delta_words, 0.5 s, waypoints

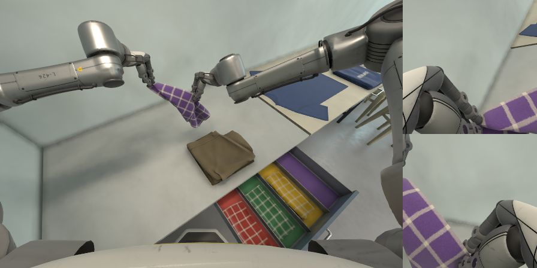R -31 416 540, -38 92 -3, -28 -9 95, 0, tips 17 40 135, 25 55 136, 6 52 136, -11 51 132. L -205 341 538, 7 99 13, -15 14 -98, 0, tips 17 -40 135, 25 -54 136, 6 -53 136, -11 -52 131. Base. Head 0 52. Camera 1551, 0 79 62, 100 0 0

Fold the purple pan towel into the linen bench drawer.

R right 29 up 44 near 2 tipaway 4 cw 6 tipright 9t503521492i497487495m500494497r500500500 L right 14 up 1 near 1 tipaway 1 ccw 1t502478492i497512495m500507496r500499500 B500500500
